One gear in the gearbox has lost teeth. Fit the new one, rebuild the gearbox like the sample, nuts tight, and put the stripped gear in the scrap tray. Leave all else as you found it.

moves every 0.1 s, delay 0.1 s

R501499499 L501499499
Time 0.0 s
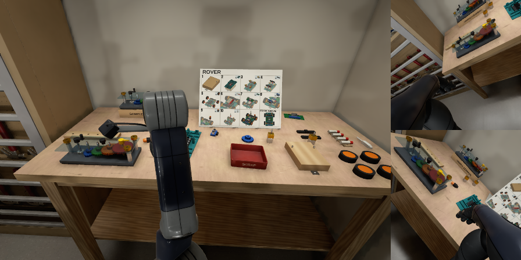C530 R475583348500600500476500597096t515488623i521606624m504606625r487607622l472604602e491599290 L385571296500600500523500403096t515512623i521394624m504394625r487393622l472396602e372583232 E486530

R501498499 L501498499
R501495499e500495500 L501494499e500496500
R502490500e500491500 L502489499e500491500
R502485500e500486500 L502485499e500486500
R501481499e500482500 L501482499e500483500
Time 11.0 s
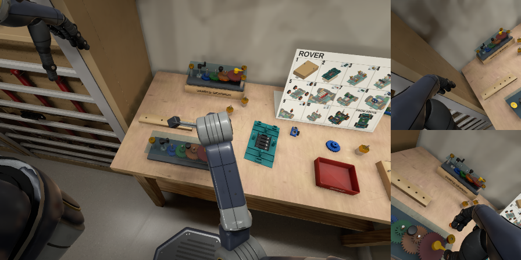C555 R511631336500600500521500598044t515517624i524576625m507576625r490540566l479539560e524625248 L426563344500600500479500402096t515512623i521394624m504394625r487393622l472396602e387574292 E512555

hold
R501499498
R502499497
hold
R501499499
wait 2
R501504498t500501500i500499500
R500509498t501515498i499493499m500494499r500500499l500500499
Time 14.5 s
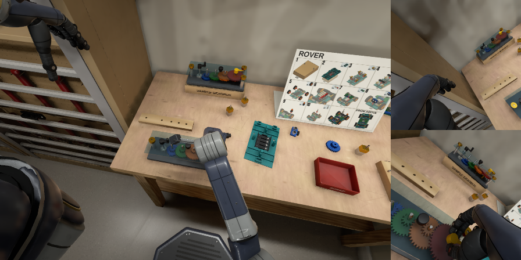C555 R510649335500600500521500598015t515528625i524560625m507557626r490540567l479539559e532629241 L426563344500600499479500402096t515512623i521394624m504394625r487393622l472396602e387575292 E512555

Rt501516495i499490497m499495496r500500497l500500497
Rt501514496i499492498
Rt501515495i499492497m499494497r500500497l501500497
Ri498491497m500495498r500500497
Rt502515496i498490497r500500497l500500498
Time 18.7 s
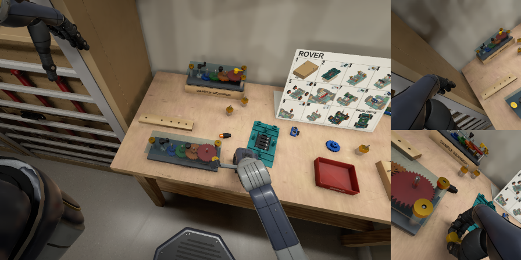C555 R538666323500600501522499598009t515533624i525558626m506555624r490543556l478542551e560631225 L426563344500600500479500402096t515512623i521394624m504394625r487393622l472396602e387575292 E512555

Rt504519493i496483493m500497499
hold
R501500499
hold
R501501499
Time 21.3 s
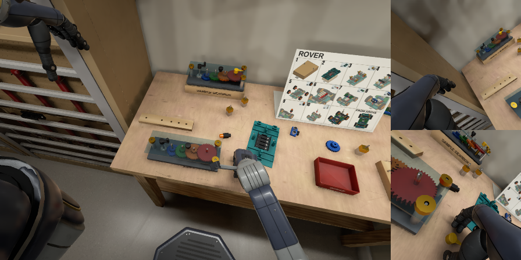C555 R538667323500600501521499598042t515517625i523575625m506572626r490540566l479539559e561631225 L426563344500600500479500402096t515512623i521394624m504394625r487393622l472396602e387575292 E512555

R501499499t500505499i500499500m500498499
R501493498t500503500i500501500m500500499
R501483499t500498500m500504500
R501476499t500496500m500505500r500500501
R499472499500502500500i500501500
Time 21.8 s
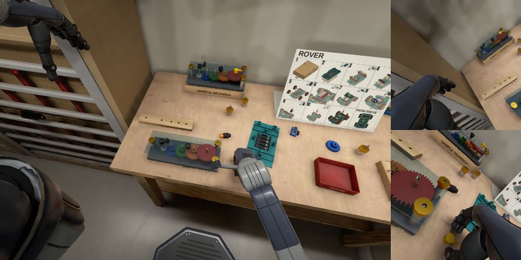C555 R538662323500600501521499598038t515521624i523574626m506573625r490540565l479539560e559632225 L426563344500600499479500402096t515512623i521394624m504394625r487393622l472396602e386575291 E512555

R496472500500506500500
R493474499500509500500
R489477498500512500500
R488480498500514500500
R488482498500515500500e472498514
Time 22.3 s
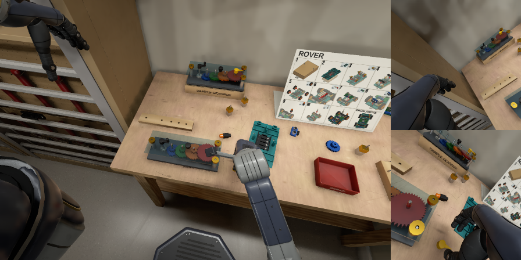C555 R534648323500600501536499593042t515518624i523575626m506576625r490540566l479539560e549632232 L426563344500600500479500402096t515512623i521394624m504394625r487393622l472396602e387575291 E512555

R487488499500515500500
R486495500499514500500
R487498500499514500500
R487499500500515500500
R487499500500515500500
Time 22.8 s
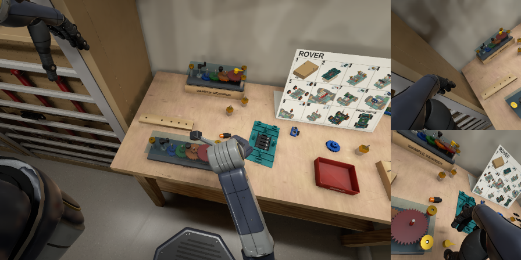C555 R527644323500600500561500579042t515518624i523575626m506576625r490540566l479539560e536630238 L426563344500600500479500402096t515512623i521394624m504394625r487393622l472396602e387575292 E512555

R486499500500514500500
R486499500500514500500
R487499500500513500500
R490500500500511500500
R493500500500508500500
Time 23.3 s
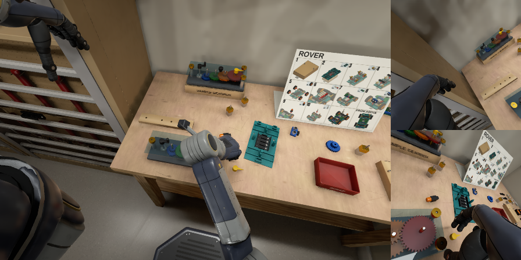C555 R519644324500600500580500560042t515518624i523575626m506576625r490540566l479539560e526627243 L426563344500600500479500402096t515512623i521394624m504394625r487393622l472396602e387575292 E512555

R496499500500505500500
hold
hold
hold
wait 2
R500501499
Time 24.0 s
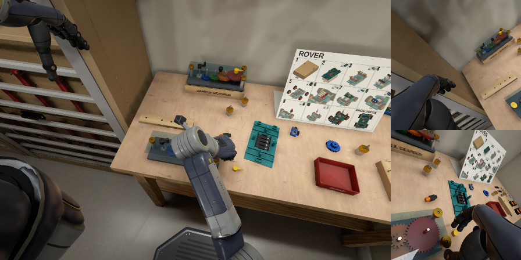C555 R518643324500600500584500555042t515518624i523575626m506576625r490540566l479539560e524626244 L426563344500600500479500402096t515512623i521394624m504394625r487393622l472396602e387575292 E512555

hold
hold
hold
R501501498
R501502498
R501504499
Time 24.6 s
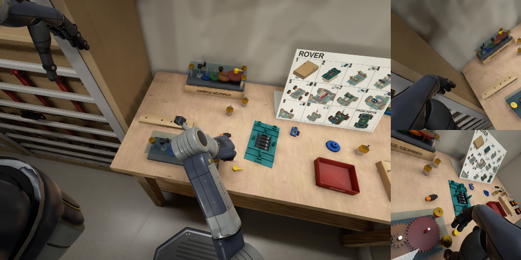C555 R517644324500600500584500555042t515518624i523575626m506576625r490540566l479539560e524626243 L426563344500600500479500402096t515512623i521394624m504394625r487393622l472396602e387575292 E512555

R501505499
R501506499
R501506499
R501506499
R501505499
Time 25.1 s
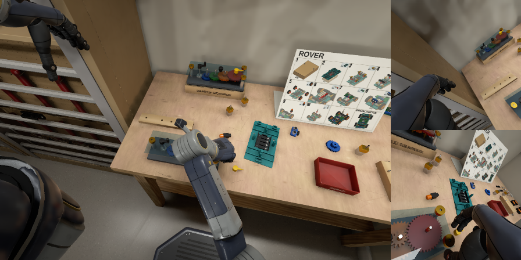C555 R518648324500600500584500555042t515518624i523575626m506576625r490540566l479539560e526627243 L426563344500600500479500402096t515512623i521394624m504394625r487393622l472396602e387575292 E512555

R501504499
R501503499
R501502498
hold
hold
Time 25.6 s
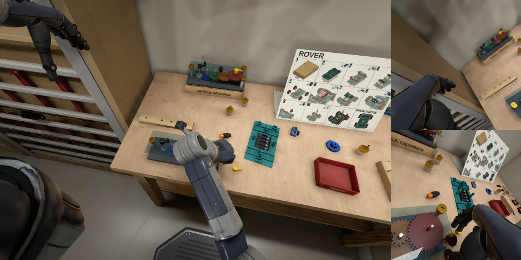C555 R518650324500600500584500555042t515518624i523575626m506576625r490540566l479539560e526627242 L426563344500600500479500402096t515512623i521394624m504394625r487393622l472396602e387575292 E512555

hold
R500501500
R499503500
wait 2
R501500499
hold
Rt500504501i500496500m500497501
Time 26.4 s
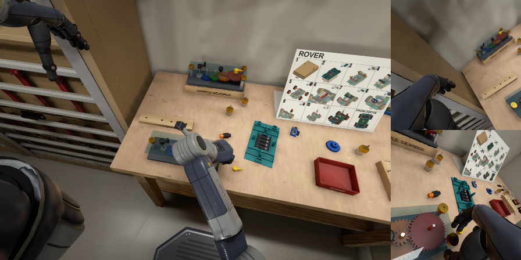C555 R517650324500600500584500555042t515518624i523575625m506576625r490540567l478539560e526627242 L426563344500600500479500402096t515512623i521394624m504394625r487393622l472396602e387575292 E512555

Rt500505501i500495500m500496501
R500500499i500495500m500496500
Rt500505500i500495500m500494500
Rt500506500i500495500m500494500
Rt500506500i500495500
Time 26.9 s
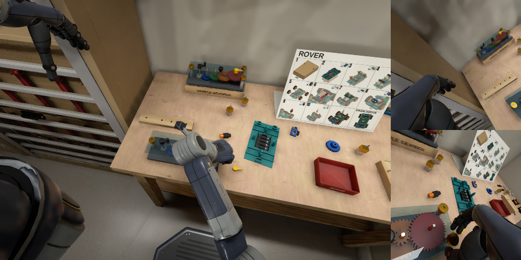C555 R517650324500600500584500555029t515524625i523568626m506568626r490540567l478539560e526627242 L426563344500600500479500402096t515512623i521394624m504394625r487393622l472396602e387575292 E512555

Rt500506500i500494500m500494500
Rt500506500i500494500m500494500
Rt500506500i500494500m500494500
Rt500506500i500494500m500494500
Rt499501499i500494499m500494499
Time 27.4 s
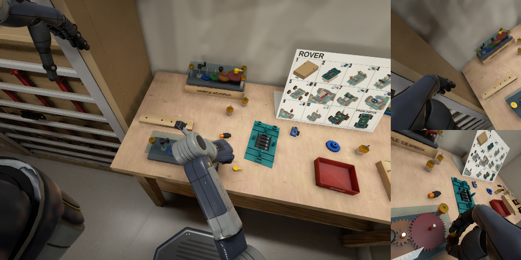C555 R517650324500600500584500555015t516530625i524560626m506560626r490540567l479539560e526627242 L426563344500600500479500402096t515512623i521394624m504394625r487393622l472396602e387575292 E512555

R502502499i500493499m500494499
Rt499505499i500498500m500498499
Rt501521494i498493497m500492496r500500498l500500499
Rt503536486i497486493m499486492r500500497l501500497
Rt505544477i496480490m499481489r500500497
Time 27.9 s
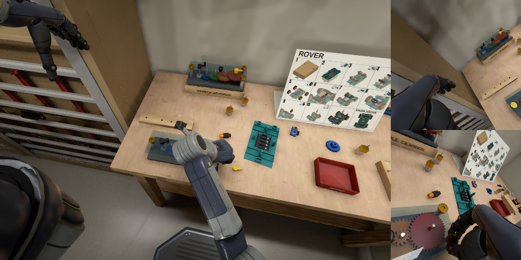C555 R517650324500600500584500555008t516533625i524556625m505556624r490540565l478539559e526627243 L426563344500600500479500402096t515512623i521394624m504394625r487393622l472396602e387575292 E512555

Rt505542478r500500497l501501497
Rt502522492i499491496m501492496r500500499l500501500
Rt499500500i504499500m500502501r500500502l500500502
Rt496496500i505504500m500507501
Rt496491499i501512500m500514501l500499502
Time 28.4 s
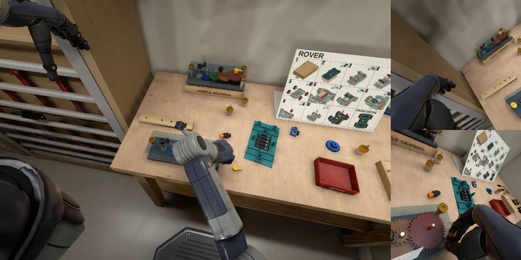C555 R517650324500600500584500555013t518530625i524559625m505557625r490540565l479540558e526627243 L427563344500600500479500402096t515512623i521394624m504394625r487393622l472396602e387575292 E512555

Rt497490499i500514500m501515501r500500501
Rt499493499i500509500m501510500
Rt499497500i500504500m501504500r500500501
hold
Rt500501500
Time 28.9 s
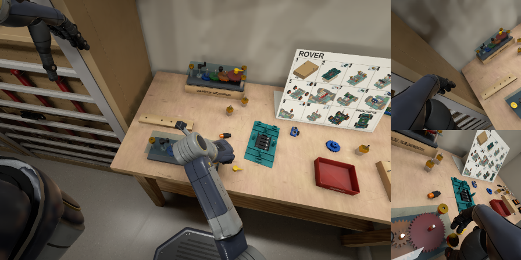C555 R517651324500600500584500555035t515521624i524571625m506571625r490540566l478539559e526627242 L426563344500600500479500402096t515512623i521394624m504394625r487393622l472396602e387575292 E512555

hold
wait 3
R501503499
R501504499
R501504499
Rt501507499i499498500m500497499r500501499
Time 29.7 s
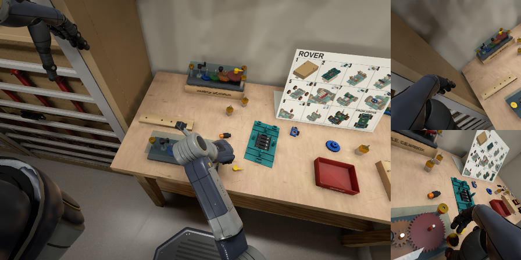C555 R518651325501600501584499555035t514521624i524572625m506571625r490540566l478539559e527627242 L426563344500600500479500402096t515512623i521394624m504394625r487393622l472396602e387575292 E512555

Rt502517497i499493499m500493498r500500497l501501498
Rt503525493i498488498m500489497
Rt504521495r500500497l501501497
R502502500t503514496r500500497
R503500501t501507499i500499500m500499500l500500498
